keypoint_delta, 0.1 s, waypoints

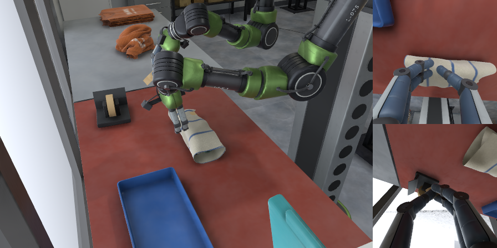R -121 460 987, -44 90 -7, 63 25 -73, 0, tips 0 -6 146, 12 2 147, -12 4 148. L -43 537 760, 17 98 6, -34 0 94, 5, tips 0 12 145, 12 -10 147, -12 -11 147. Base. Camera 635, -2 57 82, 100 4 0

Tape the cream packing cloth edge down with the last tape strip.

R583520484478481461470472454t500507497i500494497m500493497 L500500499498499506501500498t500501500i500500500m500500500 B500500500
